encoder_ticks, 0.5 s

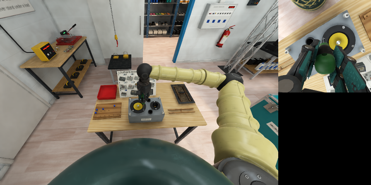R joints 81 42 100 129 -92 -98 -45, 546 -75 312, -1 -1 -100, 76 65 -1, 30. Torso joints 814. Base. Head -5 48. Camera 128 -8 841, 67 -6 -74, -9 -100 0
2970,2530,3186,3512,996,937,1537,30,814,0,0,2048,1991,2595

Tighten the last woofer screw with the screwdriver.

2982,2533,3186,3510,1007,937,1508,0,814,0,0,2048,1992,2595
